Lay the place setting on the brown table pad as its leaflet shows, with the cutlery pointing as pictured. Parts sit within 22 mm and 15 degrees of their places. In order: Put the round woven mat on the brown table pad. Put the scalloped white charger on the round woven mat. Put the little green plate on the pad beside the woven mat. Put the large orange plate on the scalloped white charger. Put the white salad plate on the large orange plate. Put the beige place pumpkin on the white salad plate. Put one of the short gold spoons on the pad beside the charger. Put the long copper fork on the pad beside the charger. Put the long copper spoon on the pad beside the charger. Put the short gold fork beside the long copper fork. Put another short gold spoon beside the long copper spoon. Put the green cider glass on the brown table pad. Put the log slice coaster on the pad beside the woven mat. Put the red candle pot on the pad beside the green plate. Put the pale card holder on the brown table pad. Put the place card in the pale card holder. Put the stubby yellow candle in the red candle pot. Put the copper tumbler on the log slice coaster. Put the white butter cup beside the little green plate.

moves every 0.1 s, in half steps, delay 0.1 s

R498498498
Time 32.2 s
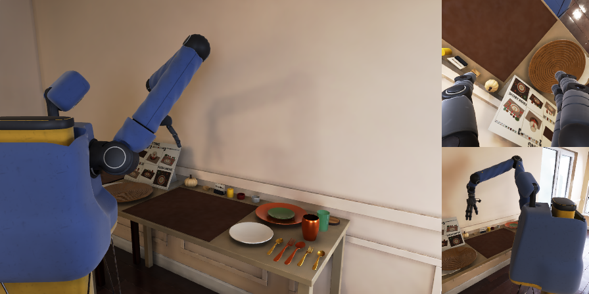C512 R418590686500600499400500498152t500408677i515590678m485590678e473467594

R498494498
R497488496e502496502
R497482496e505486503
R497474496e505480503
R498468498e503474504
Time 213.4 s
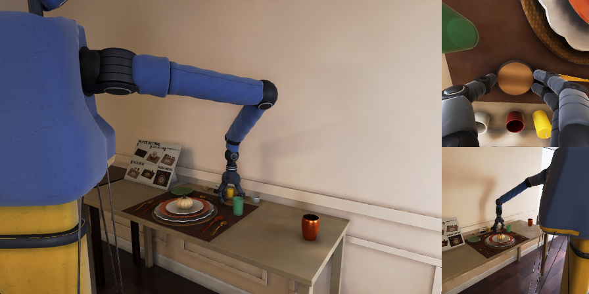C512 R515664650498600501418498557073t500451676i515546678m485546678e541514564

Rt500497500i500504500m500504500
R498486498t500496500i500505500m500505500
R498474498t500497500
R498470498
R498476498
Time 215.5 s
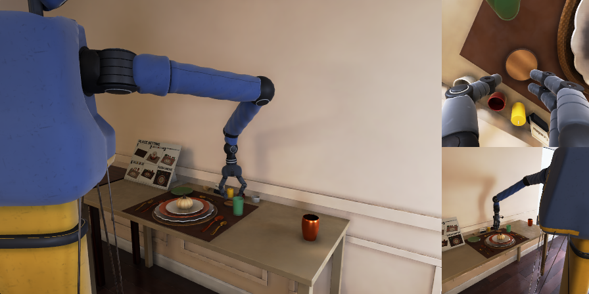C512 R519656657505600497400505498053t500462676i515538678m485537678e538509572

R504492512499464494500
R504490514499464496500
R504492512497462496500
R504492510497462494500
R504492510497464494500
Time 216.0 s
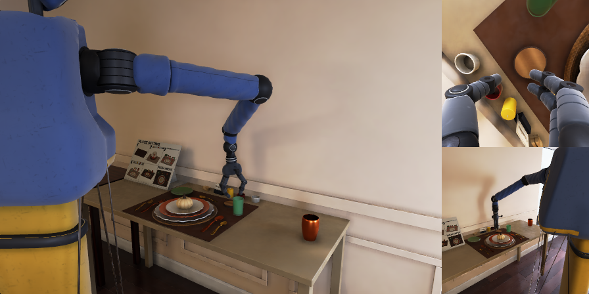C512 R520655660509600498407507463054t500461676i515538678m485537678e536508575

R504490512497464496500
R504490514497464496500
R504492512499464496500e491492518
R504494510499464496500
R504490512497462496500
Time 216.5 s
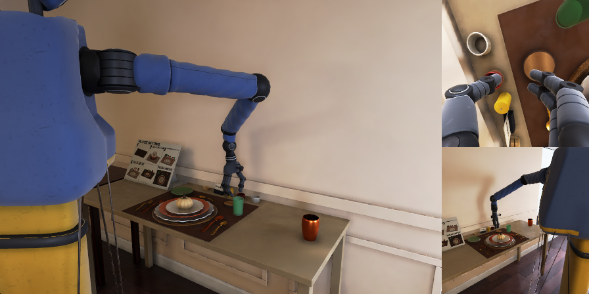C512 R522654663513599499426509434054t500461676i515538678m485537678e535506578

R504492510497462494500
R504492512499464494500
R506492511499464496500
R506490509497464496500
R504490510497464496500
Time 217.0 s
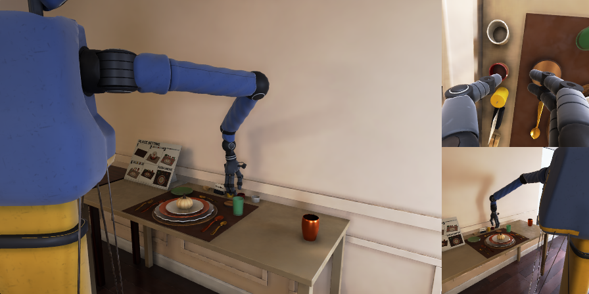C512 R524653667516599502453509412054t500461676i515538678m485537678e534504580

R504490512497462496500
R504492512497462494500
R504492510499464494500e494492511
R504492510499464496500
R504490512497464496500
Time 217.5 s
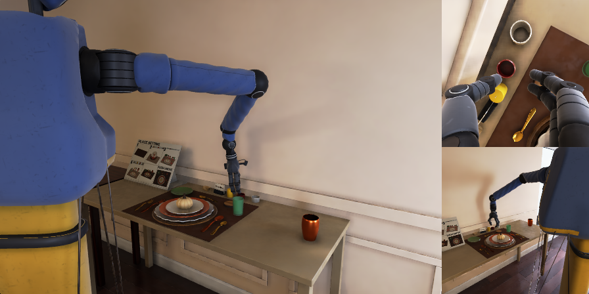C512 R526651670518598506486508401054t500461676i515538678m485537678e534502581

R504490512497462496500
R504490512497464496500e498506502
R505492507499468496500e505516491
R503494506499472496500
R503494506500480498500
